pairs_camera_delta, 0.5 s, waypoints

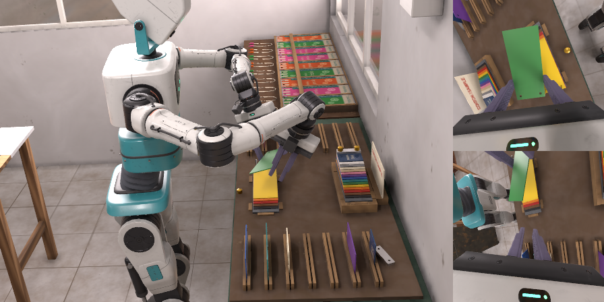R 150 66 1696, -28 72 63, 87 47 -14, 22. L 152 9 1922, 39 89 23, -83 24 49, 79. Base. Camera 1039, -7 -89 -46

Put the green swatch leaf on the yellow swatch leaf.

R: position x=-43 y=+136 z=-130 rotation rx=-11.4 ry=-6.7 rz=-29.1 | L: position x=-25 y=+34 z=+27 rotation rx=+7.4 ry=-26.8 rz=+10.0 grip=-10 | base forward=+0 left=+0 turn_left=+0.0
